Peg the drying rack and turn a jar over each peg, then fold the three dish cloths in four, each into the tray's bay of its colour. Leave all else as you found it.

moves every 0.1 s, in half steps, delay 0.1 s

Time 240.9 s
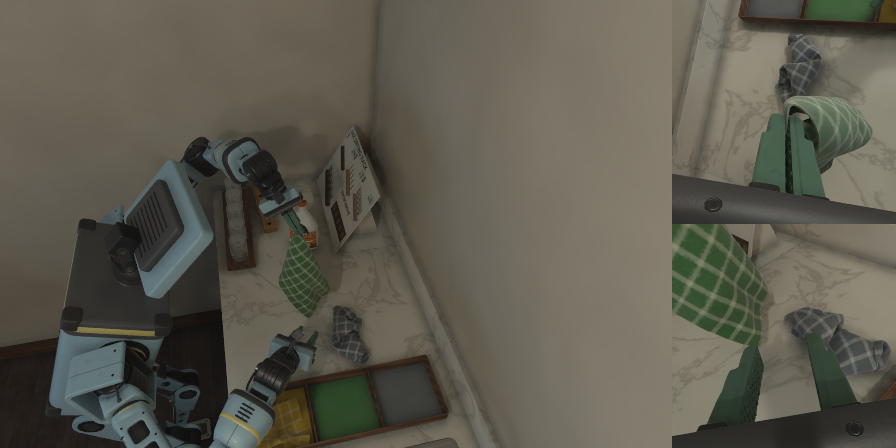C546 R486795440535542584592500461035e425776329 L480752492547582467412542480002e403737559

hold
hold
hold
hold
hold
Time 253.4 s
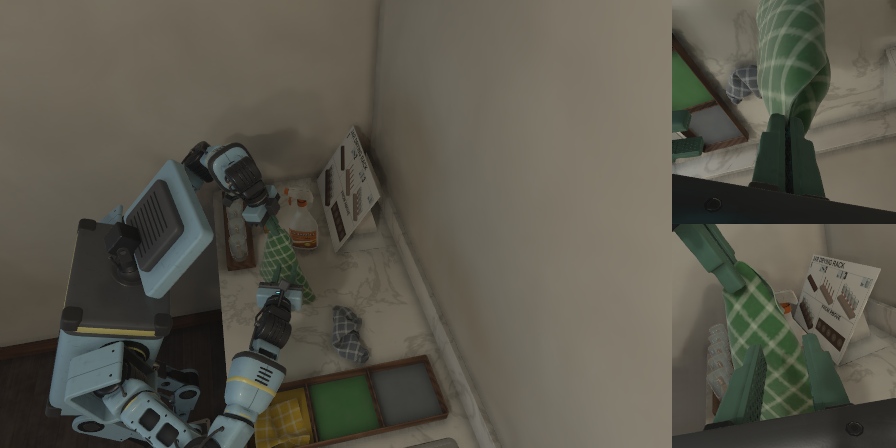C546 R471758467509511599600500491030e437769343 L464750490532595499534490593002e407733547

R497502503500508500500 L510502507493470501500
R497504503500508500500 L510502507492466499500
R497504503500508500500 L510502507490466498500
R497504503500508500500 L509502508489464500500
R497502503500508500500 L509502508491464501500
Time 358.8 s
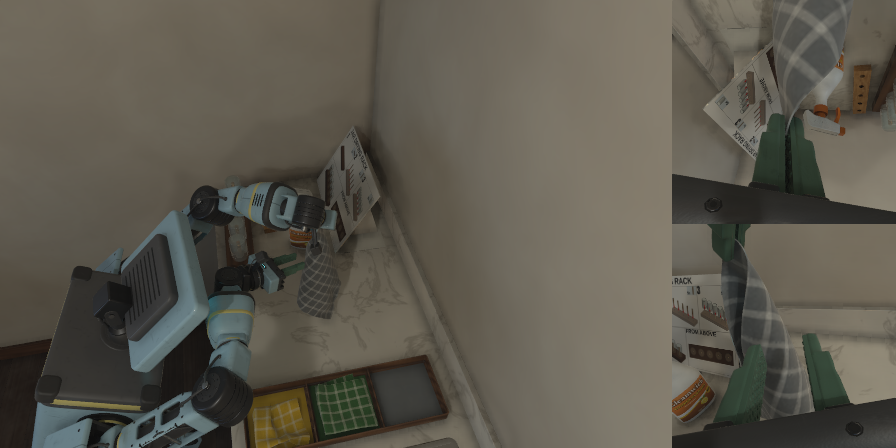C546 R479762475578525558560500420030e446741367 L493748498510579560401500516002e422730496

hold
hold
hold
hold
hold
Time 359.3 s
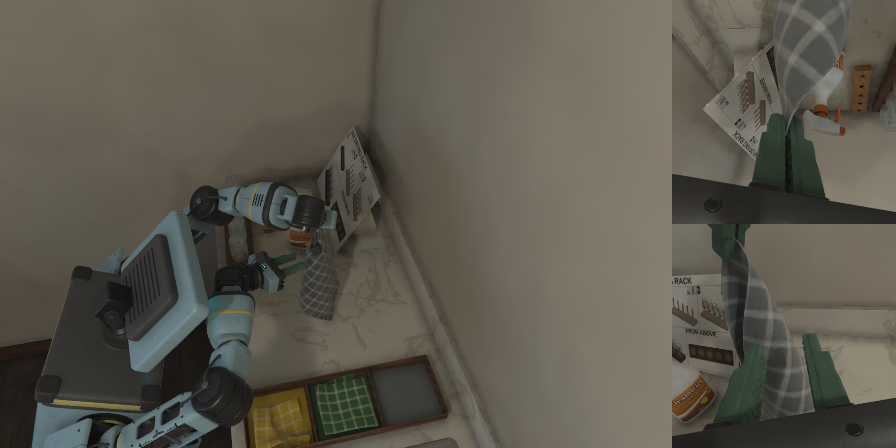C546 R479762475578525558560500420030e446741367 L493748498510579560401500516002e422730496

hold
hold
hold
hold
hold
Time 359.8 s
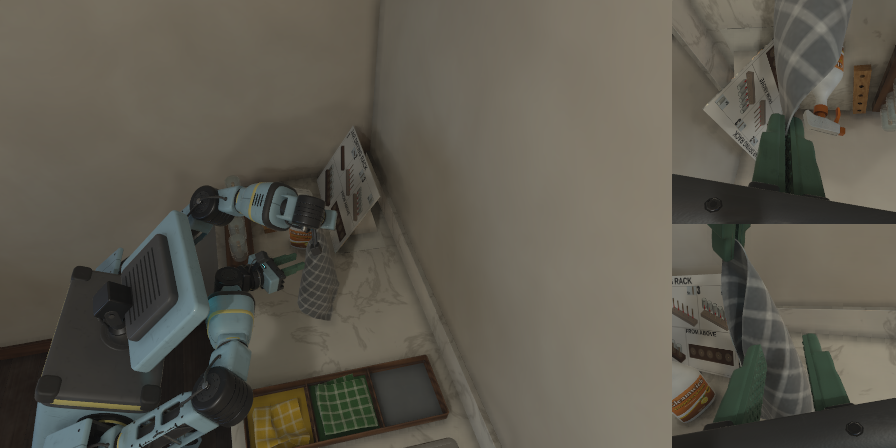C546 R479762475578525558560499420030e446741367 L493748498510579560401500516002e422730496

hold
hold
hold
hold
hold
hold
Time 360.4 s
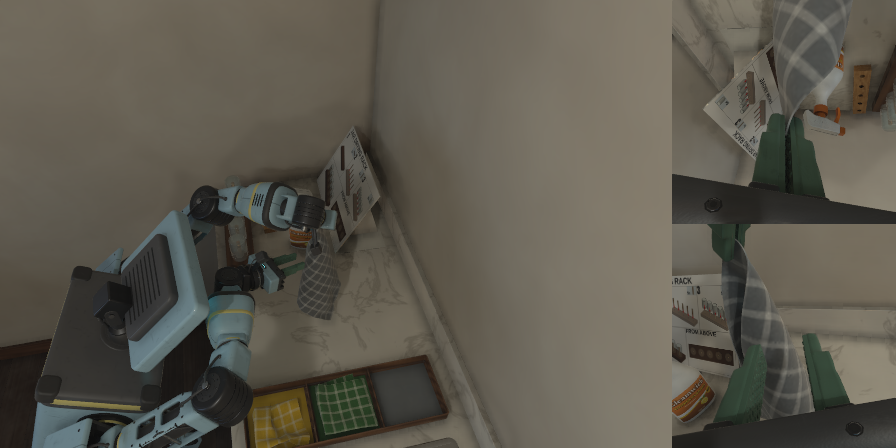C546 R479762475578525558560499420030e446741367 L493748498510579560401500516002e422730496

hold
hold
hold
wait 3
R505498489500504496500 L503502484
R509496480498508490503 L505504467
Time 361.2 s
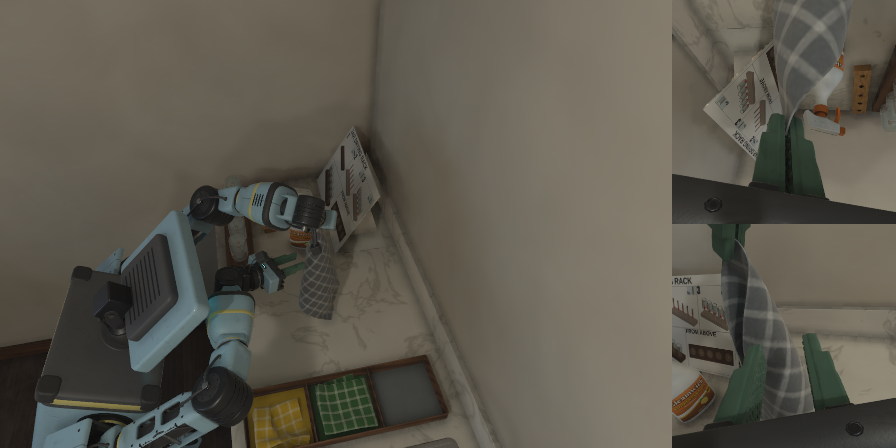C546 R479762475578525558560499420030e446741367 L493748497510579560401500516002e422730495

R511494474498510488500 L507504459
R511494474498510488496 L508502462
R512496477498510488500 L509504465
R511496479497510488497 L508504466
R510496476497510488500 L509504465e505498463
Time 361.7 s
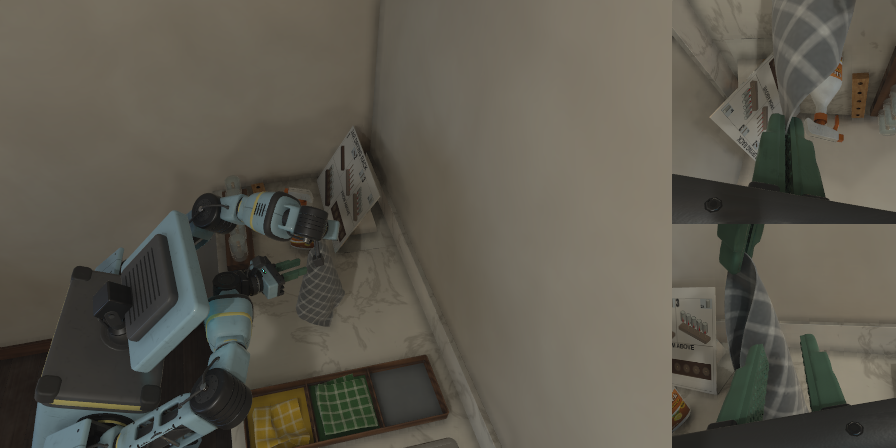C546 R482760469584518551552493415027e445740365 L495749488510579560401500516002e425731488

R508494475498510490500 L509504463
R508494477498510490500 L508502462
R509496480498510488500e494490499 L509504463
R509496480498508488503e494490499 L509502465
R509496480498508490500 L508502466
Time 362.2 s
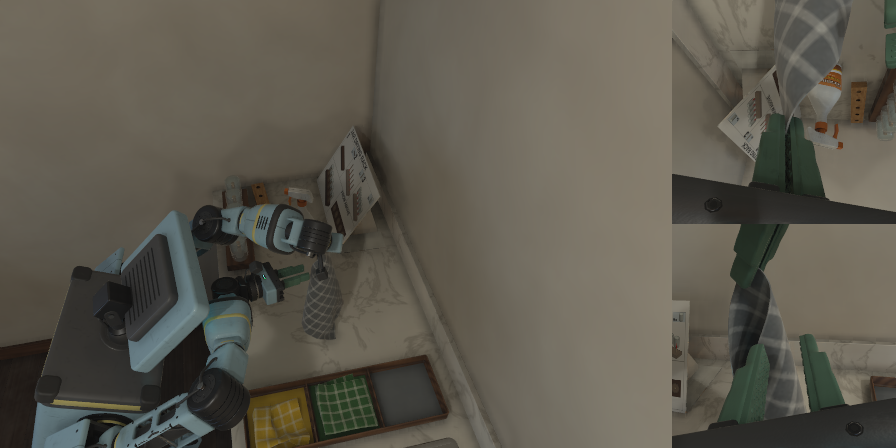C546 R485759462591508541542485411026e444738364 L497750477510579560401500516002e427732476

R506496485498506495496 L505502478
hold
hold
hold
hold
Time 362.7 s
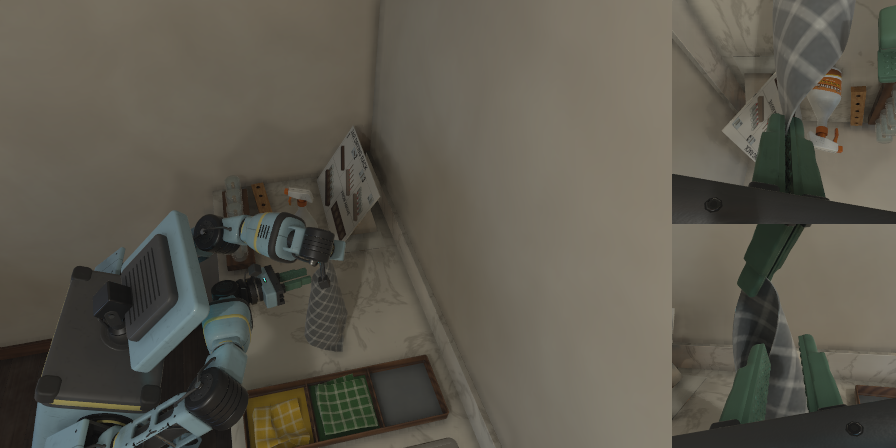C546 R486758460592506538539482410024e444737364 L498750474510579560401500516002e428733473

hold
hold
hold
hold
hold
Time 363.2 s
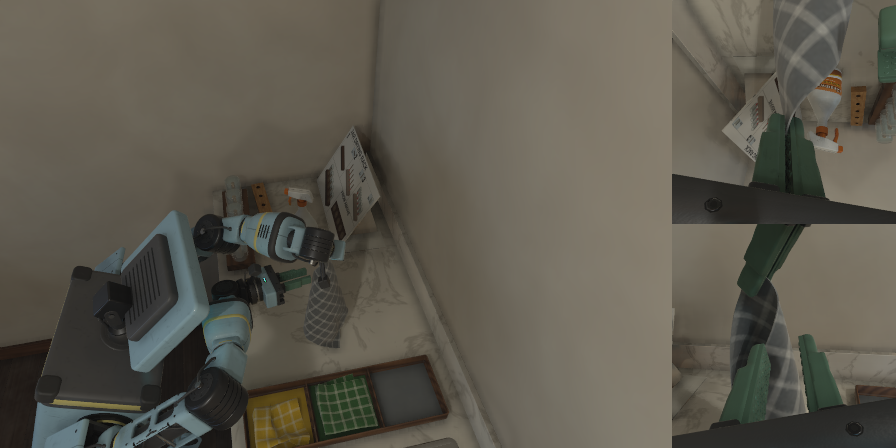C546 R486758460592506538539482410024e444737364 L498750474510579560401500516002e428733473

hold
hold
hold
hold
hold
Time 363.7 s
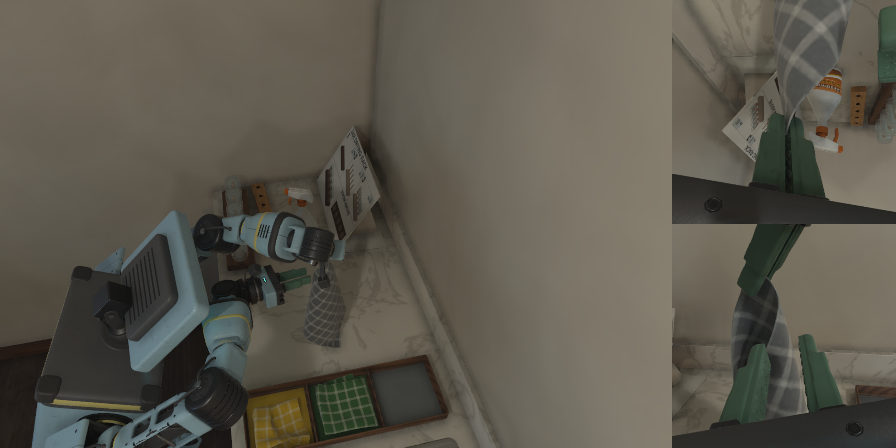C546 R486758460592506538539482410024e444737364 L498750474510579560401500516002e428733473

hold
hold
hold
hold
hold
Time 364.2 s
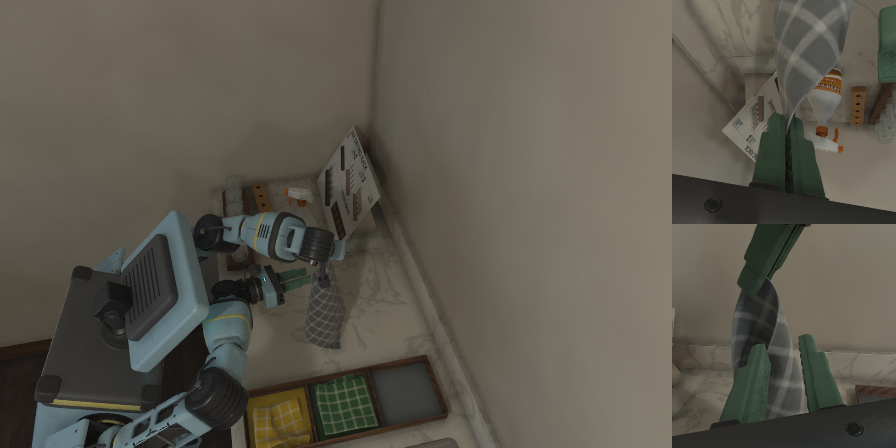C546 R486758460592506538539482410024e444737364 L498750474510579560401500516002e428733473

hold
hold
hold
hold
hold
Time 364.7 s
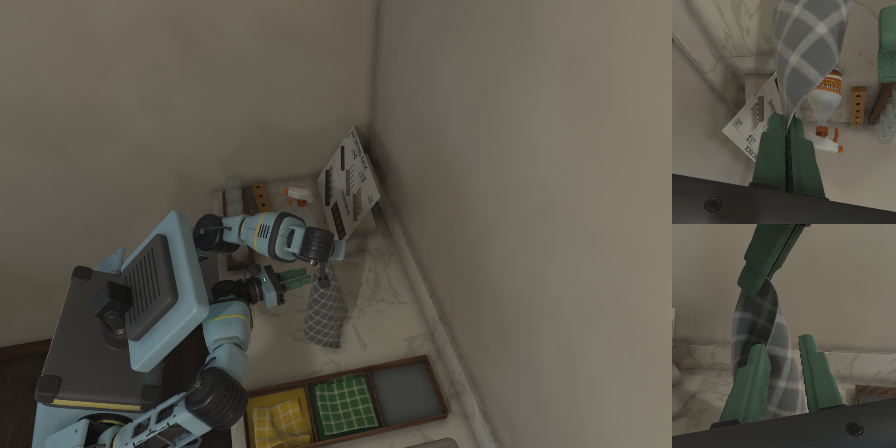C546 R486758460592506538539482410024e444737364 L498750474510579560401500516002e428733473

hold
hold
hold
hold
hold
hold
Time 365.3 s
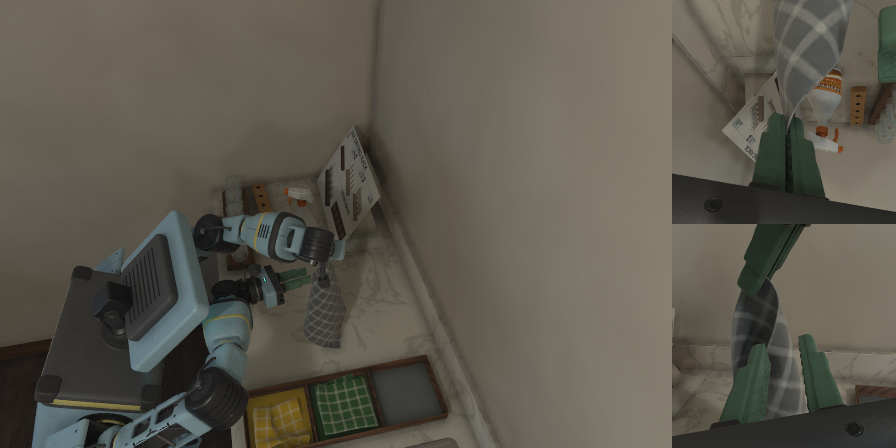C546 R486758460592506538539482410024e444737364 L498750474510579560401500516002e428733473

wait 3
R514500508
R530500517
R533500519
R529500514
R526500511
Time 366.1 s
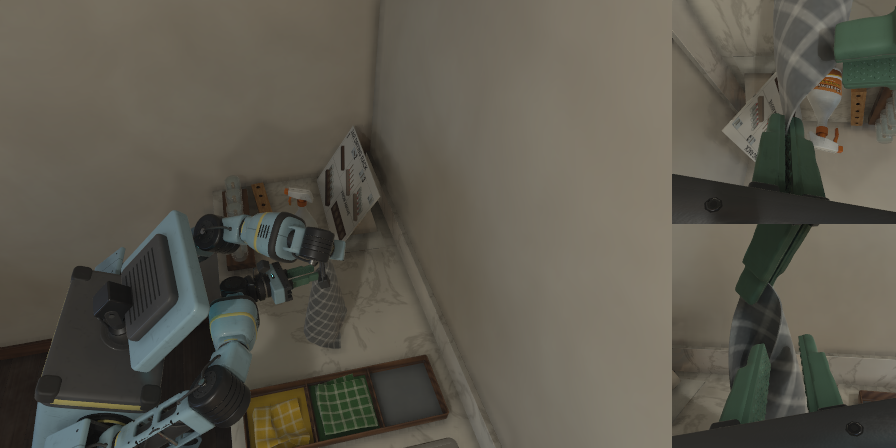C546 R491758463592506538539482410024e445739366 L498750474510579560401500516002e428733473

R525502508
R523502508e499502506
R521502507
R513500505
hold
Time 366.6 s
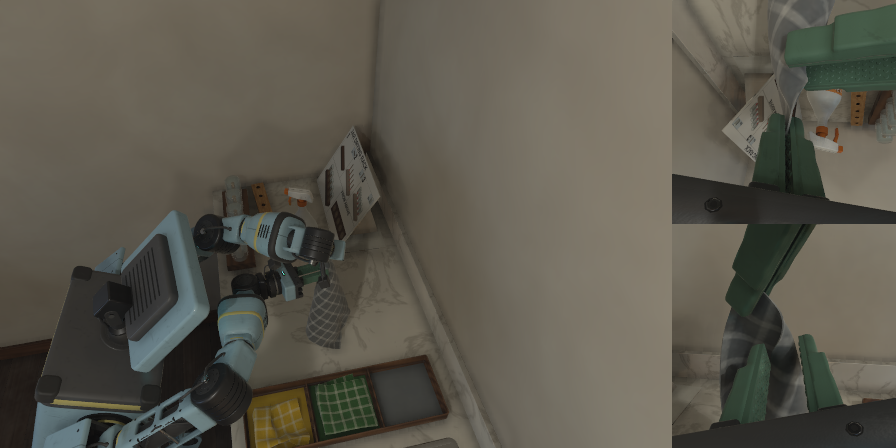C546 R498759465592506538539482409024e445741368 L498750474510579560401500516002e428733473

hold
hold
hold
hold
hold
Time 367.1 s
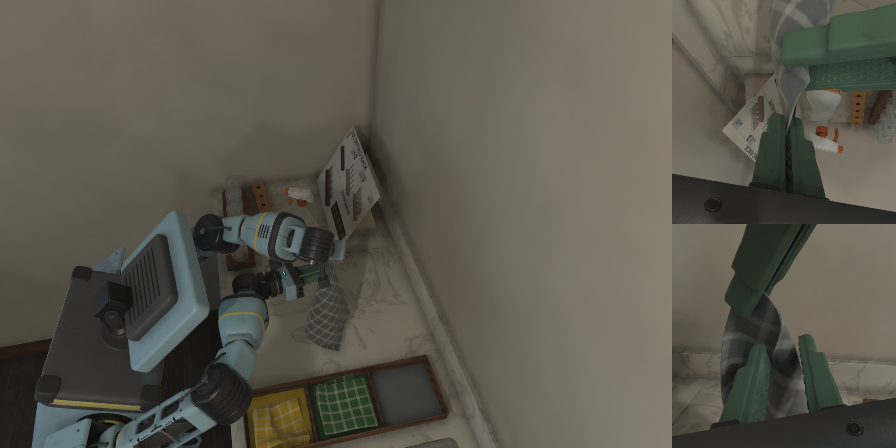C546 R498759466592506538539482410024e445741369 L498750474510579560401500516002e428733473

hold
hold
hold
hold
hold
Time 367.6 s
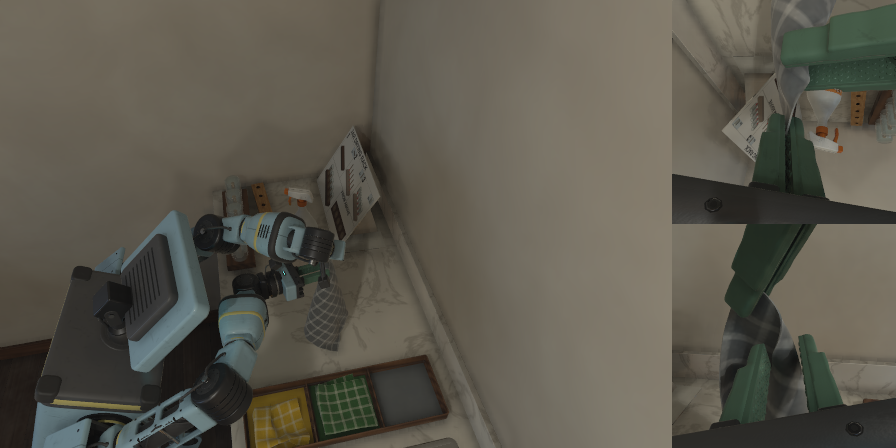C546 R498759466592506538539482410024e445741369 L498750474510579560401500516002e428733473

hold
hold
hold
hold
hold
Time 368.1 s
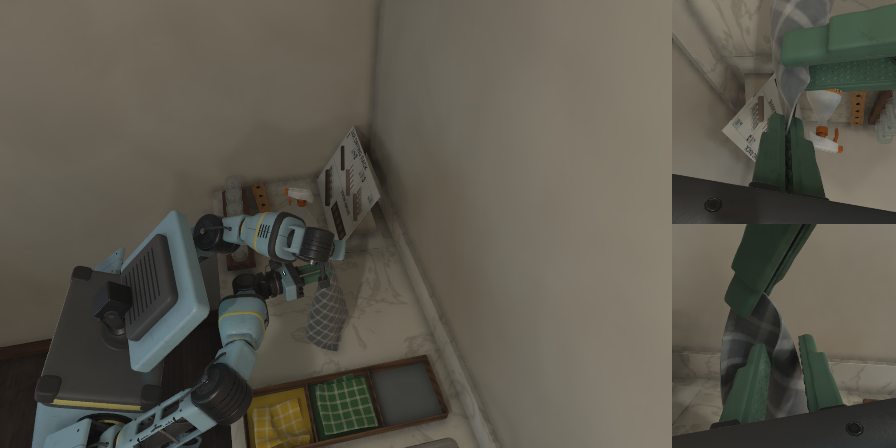C546 R498759466592506538539482410024e445741369 L498750474510579560401500516002e428733473

hold
hold
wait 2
R499500502500500500505
R498500504500500500511
R500502504
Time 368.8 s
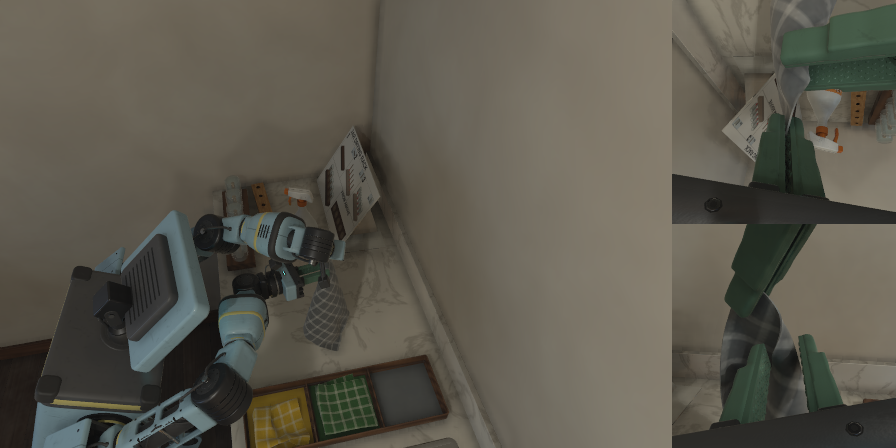C546 R498759466592506538539482410027e445741369 L498750474510579560401500516002e428733473

R500502504
hold
hold
hold
hold
